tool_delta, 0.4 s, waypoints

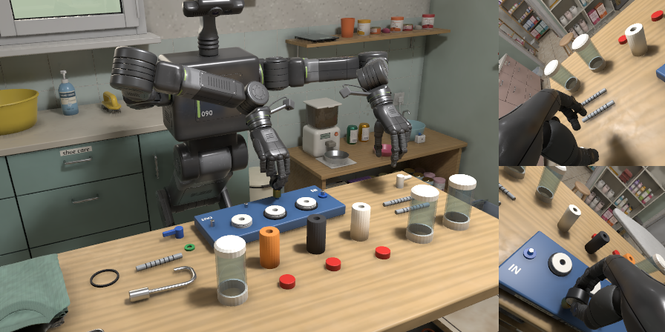R 54 493 1071, 0 100 0, 44 0 -90, 11, tips 15 33 124, 24 58 126, 7 58 125, -10 43 56, -22 41 51. L 357 470 1159, 0 100 0, -41 0 91, 44, tips 15 -13 126, 22 -83 128, 6 -61 118, -10 -40 66, -22 -39 60. Camera 576, -1 39 92, 100 3 0

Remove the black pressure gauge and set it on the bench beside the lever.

R500500500500500500489t502521492i498488496m499490496r500500500l500500500 L500500500500500500527t500526497i493477496m501519460r500500500l500500499
